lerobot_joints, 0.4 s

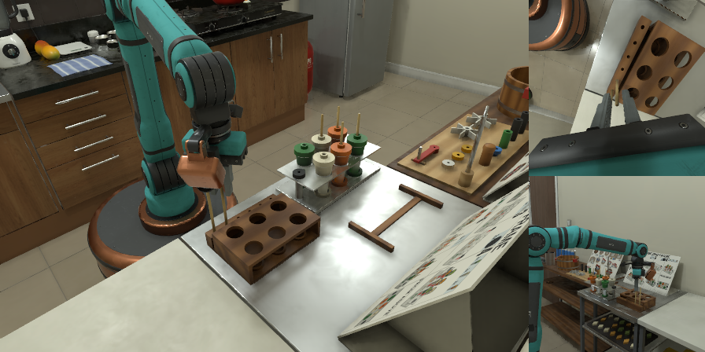R joints 29 1 101 0 78 41, 587 -295 133, 0 0 -100, 94 34 0, 20. Camera 997 -751 570, -46 69 -56, 85 52 -5
{"j1.pos": 29.2, "j2.pos": 1.0, "j3.pos": 101.4, "j4.pos": -0.1, "j5.pos": 77.6, "j6.pos": 40.9, "grip.pos": 18}

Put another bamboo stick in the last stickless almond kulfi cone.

{"j1.pos": 29.3, "j2.pos": 1.1, "j3.pos": 101.4, "j4.pos": 0.0, "j5.pos": 77.6, "j6.pos": 40.8, "grip.pos": 1}
